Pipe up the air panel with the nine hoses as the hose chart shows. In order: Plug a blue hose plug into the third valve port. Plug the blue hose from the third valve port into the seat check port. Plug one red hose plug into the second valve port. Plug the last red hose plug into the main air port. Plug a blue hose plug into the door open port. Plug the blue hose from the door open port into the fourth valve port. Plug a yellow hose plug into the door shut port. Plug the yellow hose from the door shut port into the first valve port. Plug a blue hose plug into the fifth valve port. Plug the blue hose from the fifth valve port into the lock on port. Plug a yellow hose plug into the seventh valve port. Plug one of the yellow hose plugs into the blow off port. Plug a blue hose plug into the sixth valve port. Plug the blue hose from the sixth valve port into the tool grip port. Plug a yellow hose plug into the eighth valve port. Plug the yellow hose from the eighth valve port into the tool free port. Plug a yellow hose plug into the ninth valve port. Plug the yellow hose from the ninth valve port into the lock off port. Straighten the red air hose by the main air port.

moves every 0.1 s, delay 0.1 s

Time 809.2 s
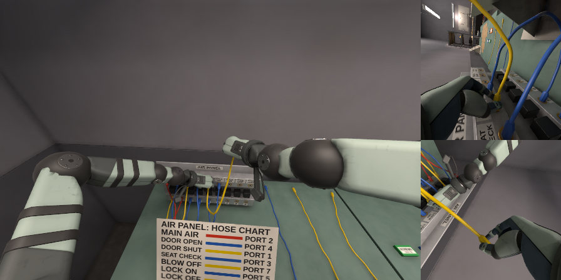C534 R522573337526566571412486546002t514529604i514551605m506538552r491537547e584517255 L498639354515585551401511512000t515468604i513449605m506462553r491464547e420559302

L499499507
L499499507
L498499508
L498499508
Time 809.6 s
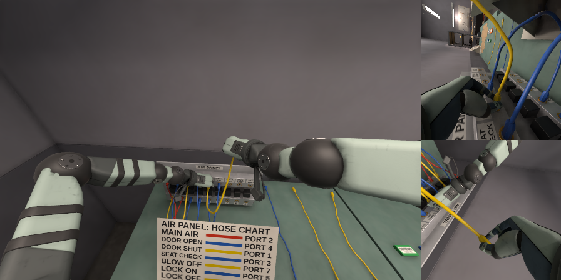C534 R522573338526566571412486546002t514529604i514551605m506538552r491537547e584517256 L498639355515585551401511512000t515468604i513449605m506462553r491464547e421559302

L498499509
hold
L498499507
L498499508
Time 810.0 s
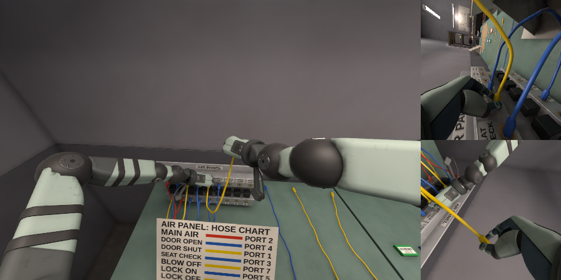C534 R522573338526566571412486546002t514529604i514551605m506538552r491537547e584517256 L498639356516585550401511512000t515468604i513449605m506462553r491464547e421559302

hold
Lt499470484
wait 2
L498499506
L498499505t498473487i506529484
L498499504t497475488i505527486
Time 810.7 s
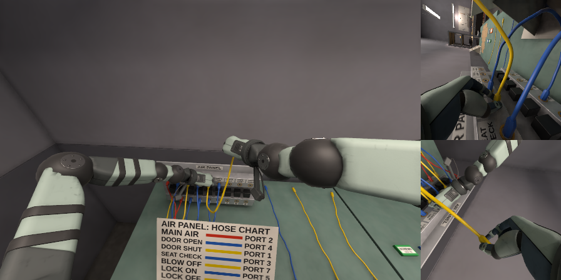C534 R522573338526566571412486546002t514529604i514551605m506538552r491537547e584517256 L498639356516585550401511512000t515468604i513449605m506462553r491464547e421559302

L498499502t497477489i505526487
L498499501t497478490i505525488
L499499500t497479491
L499499499i504524489
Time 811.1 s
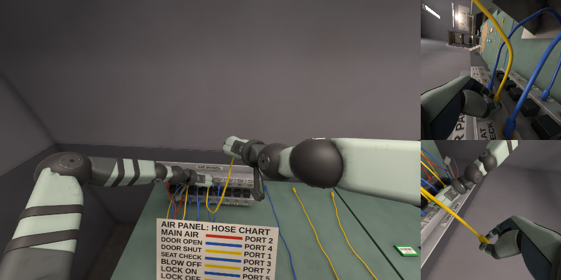C534 R522573337526566570412486546002t514529604i514551605m506538552r491537547e584517255 L498639355515585551401511512001t514469604i513449605m506462553r491464547e421559301

L499499498
L499499497t498479491i504523489
L499499496t498480491
L499499495
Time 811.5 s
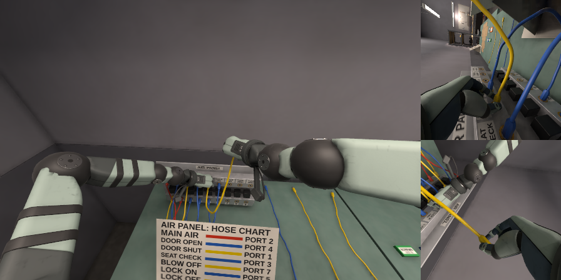C534 R522573337526566570412486546002t514529604i514551605m506538552r491537547e584516254 L498639354515584551401511511001t513469604i515449605m506462553r491464547e420559301

L500499494
L500499494
hold
Lt501480492i503522490
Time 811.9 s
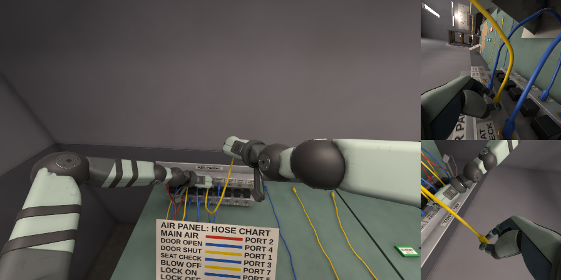C534 R522573337526566570412486546002t514529604i514551605m506538552r491537547e584516254 L498639353515584552401511511001t512469604i514449605m506462553r491464547e420558300

hold
R500500497 L500499498500500500500
hold
hold
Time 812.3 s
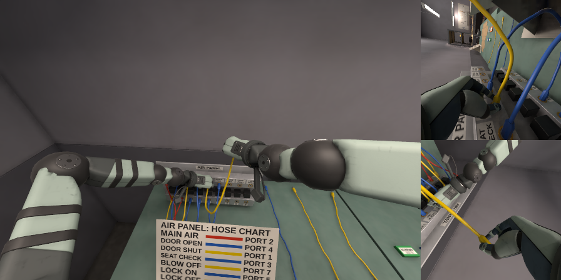C534 R522573337526566571412486546002t514529604i514551605m506538552r491537547e584516254 L498639354515584552401511510001t511469604i513449605m506462553r491464547e420558300

hold
R499498499 L500499499
hold
hold
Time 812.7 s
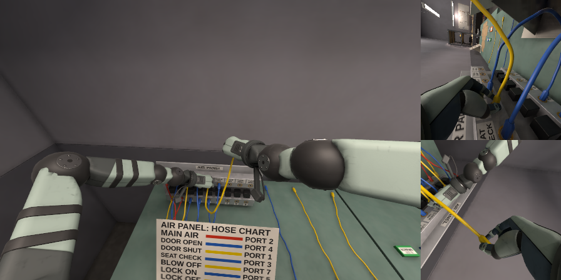C534 R522573337526566570412486546002t514529604i514551605m506538552r491537547e584516254 L498639354515584552401511510001t511469604i513449605m506462553r491464547e420559300

hold
Lt502481493i504521491
Lt501491497i502510497
Lt499500500i500499500
Lt500501500
hold
Lt500501500i500500499
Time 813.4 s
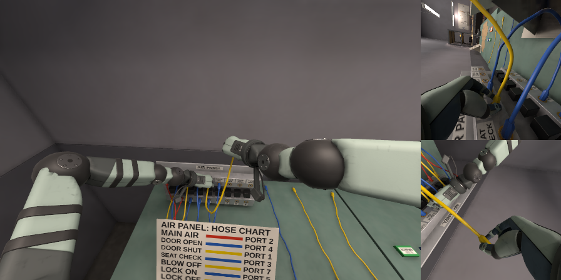C534 R522573337526566570412486546002t514529604i514551605m506538552r491537547e584516254 L498639354515584552401511511004t512471605i513447606m506462553r491464547e420559301

Lt500501500i500499500
Lt500506500i500495500m500500501r500500501
Lt500510500i499491500m500501504r500501504
Lt501509500i500493500m500500505r501502505
Li500497500m499500505r501502506
Li500501500m499500505r500501505
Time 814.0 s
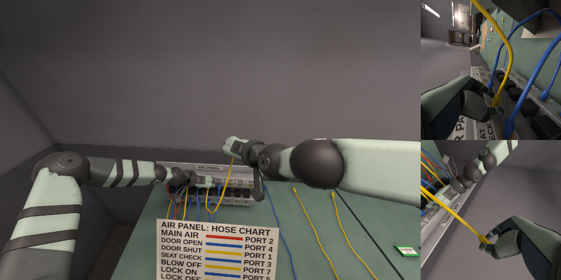C534 R522573337526566570412486546002t514529604i514551605m506538552r491537547e584516254 L498639354515584552401511511016t512479605i512439605m506463556r491465550e420559301

hold
Lm500501503r500500502
Lm500501503
Lm500500502
Lm500500501
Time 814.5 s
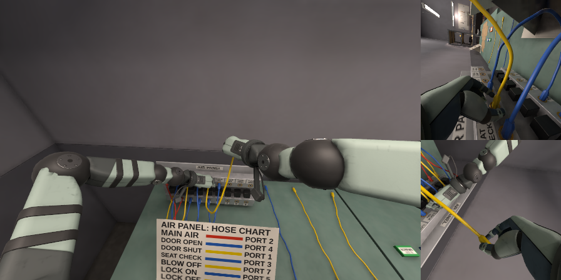C534 R522573337526566570412486546002t514529604i514551605m506538552r491537547e584516254 L498639354515584552401511511017t512481605i513440605m505464562r492466555e420559301

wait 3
L500496499500501500500
hold
L500497499
hold
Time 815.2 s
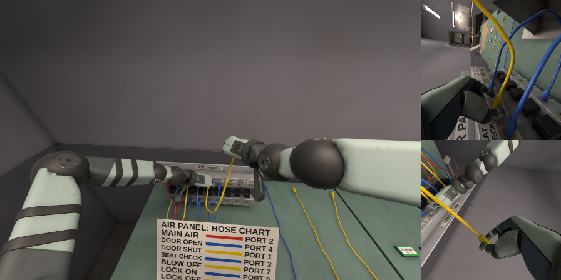C534 R522573337526566570412486546002t514529604i514551605m506538552r491537547e584516254 L498638354515584551401511511017t512481605i513440605m505464562r492466555e420558300

hold
R502502499499500500500 L500498496
R504505499498499501500 L500497493
R507508499498499501500 L500494492500500501500
R509511499497499502500 L500492493
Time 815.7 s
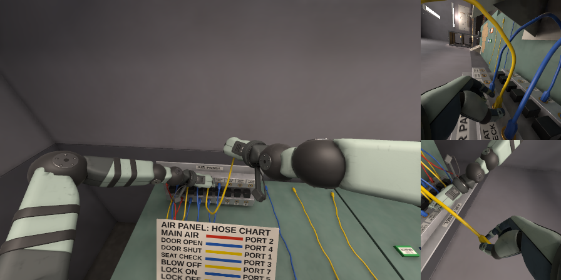C534 R523575337525568569412486545002t514529604i514551605m506538552r491537547e585517255 L498638353515584551401511511017t512481605i513440605m505464562r492466555e420557300

R511513500496499502500 L500489494
R513515500495499502500 L500487494
R513516500494498503500 L500486494500499500500
R512516499494498503500 L499486494500498500500
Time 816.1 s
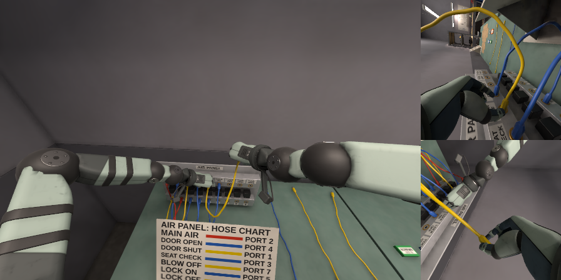C534 R528582338521573564411486544002t514529604i514551605m506538552r491537547e592522257 L498632350514585551401510511017t512481605i513440605m505464562r492466555e418553298

R511516500495499503500 L499487495500497500500
R511517500495499503500 L499487495500495500500
R510517501495498503500 L498486496499495500500
R510517501495498502500 L497486497499495500500
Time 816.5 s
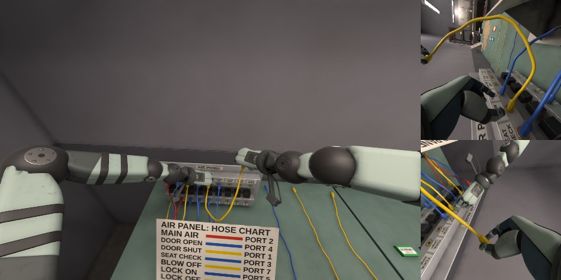C534 R532588338517578560411486544002t514529604i514551605m506538552r491537547e597526258 L497628349512585552401510506017t512481605i513440605m505464562r492466555e417550296

R510517501494499503500 L497486497500495500500
R509517501494499503500 L496486497500495500500
R507517501495498503500 L496487496500495500500
R506518500495498502500 L495487497500495500500
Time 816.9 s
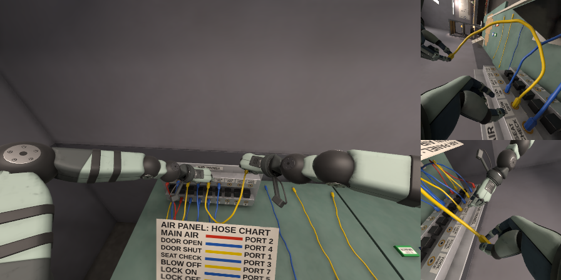C534 R536596339513584553411486543002t514529604i514551605m506538552r491537547e601531260 L496622348508585552401510499017t512481605i513440605m505464562r492466555e416546293

R505518501495499502500 L495487497499495500500
R504518501495499502500 L495487497499495500500
R503518502496497502500 L495488498500495500500e496496495
R503519501497497502500 L494489498500495500500
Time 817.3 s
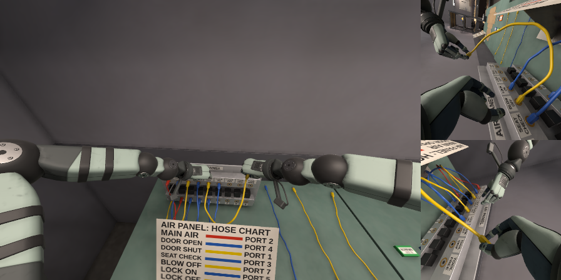C534 R538604339509588547410487542002t514529604i514551605m506538552r491537547e603535263 L494617347504585552401510491017t512481605i513440605m505464562r492466555e415542290

R503519501498497501500e505516509 L494489498500495500500
R502519501498497501500 L494490497500495500500
R502519501498496501500 L495491497499495500500
R503519502498496501500 L495491497499495500500
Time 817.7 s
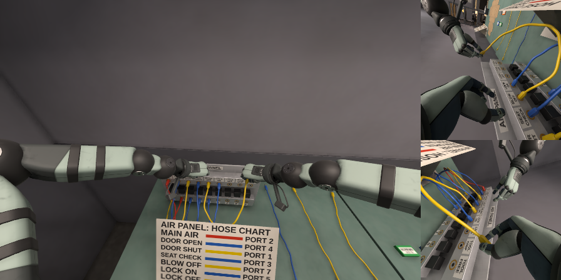C534 R539612340505590544408487538002t514529604i514551605m506538552r491537547e605541266 L491613346501586552402511484017t512481605i513440605m505464562r492466555e413540287

R503519502498497501500 L495492497500495500500
R502519502498497501500 L495493498500495500500
R501519501498497501500 L495493498500495500500
R501520501498497501500 L495493497499495500500
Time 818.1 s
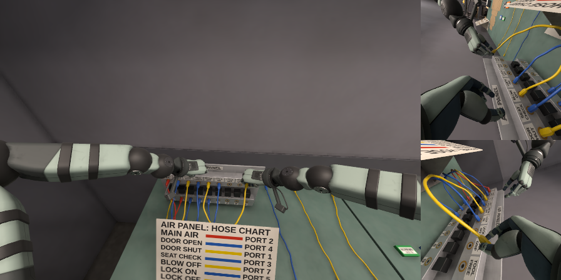C534 R540622342502591541407487533002t514529604i514551605m506538552r491537547e606547270 L489609346497586551404511476017t512481605i513440605m505464562r492466555e412537284

R501520501498497501500 L495494497499495501500
R502520500498496501500 L495493497500495500500
R502519500498496501500 L495494497500495500500
R501519501498497501500 L494493497500495500500
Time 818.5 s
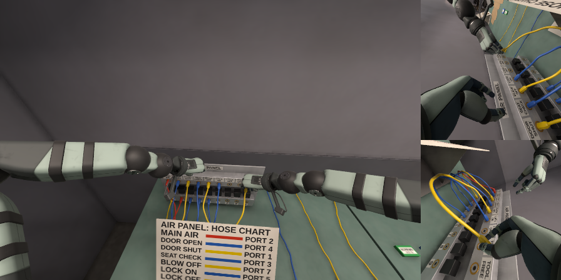C534 R540629342498592539405486529002t514529604i514551605m506538552r491537547e605550273 L487607345493586550405510469017t512481605i513440605m505464562r492466555e412536283

R500519501498497501500 L494494497500495500500
R500519500498497500500 L494494498500495500500
R500520500499497500500 L494494498499495500500
R500520500499496500500 L494494497499495500500
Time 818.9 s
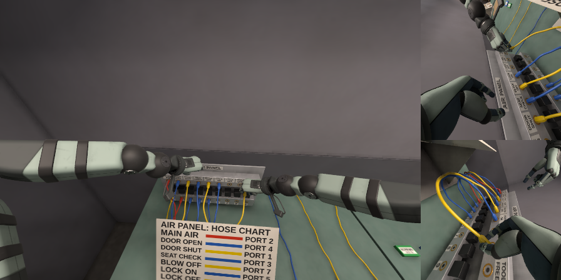C534 R540638343496593536404487525002t514529604i514551605m506538552r491537547e604555276 L484605345489587549408510463017t512481605i513440605m505464562r492466555e412534281

R500520500499496501500 L494494497500495501500
R499520499500497501500 L494494497500495501500
R499520499500497500500 L494495497500495500500
R499520500499497500500 L494495497500495500500
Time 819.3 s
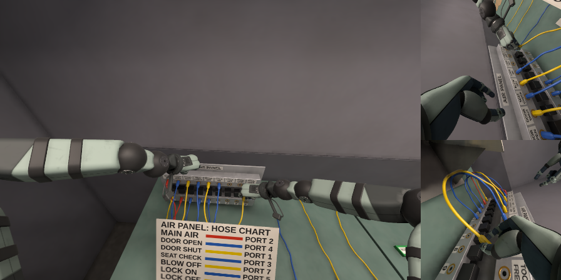C534 R540647343494594534403486521002t514529604i514551605m506538552r491537547e603560280 L482603344485587547411509456017t512481605i513440605m505464562r492466555e412531278

R498519500499496500500e496517509 L493496498499495500500
R498519500499496500500 L494495498499495500500
R498519500499497500500 L494495497500495500500
R498520499499497500500 L494496497500495500500
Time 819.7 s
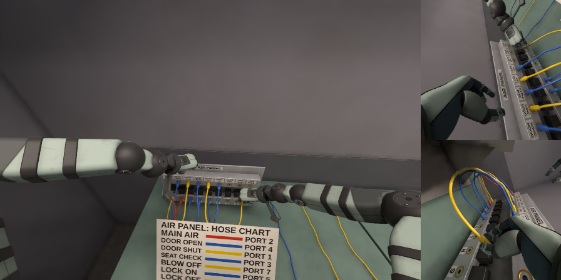C534 R540656344492594532402486515002t514529604i514551605m506538552r491537547e601567283 L479601343482587546414509449017t512481605i513440605m505464562r492466555e412530277

R497519499500496500500 L493496497500495500500
R495520499499496500500 L493496497500495500500
R493520499499496500500 L493496498499495500500
R492521500499496500500 L492497498499495500500
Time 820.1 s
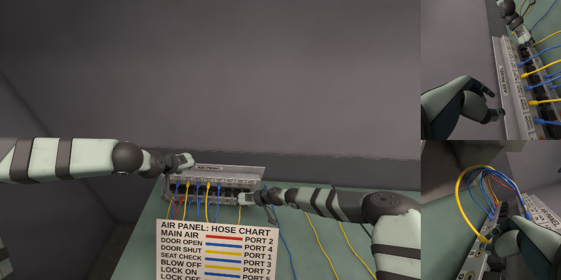C534 R537666344490595530401486510002t514529604i514551605m506538552r491537547e597575287 L476600343479587543419509442017t512481605i513440605m505464562r492466555e413528275

R491519500499496500500 L493496498500495500500
R490517500499496501500 L493497497500495500500
R490514500499496500500 L493497497500495500500
R489511501500497500500 L492497497500495500500
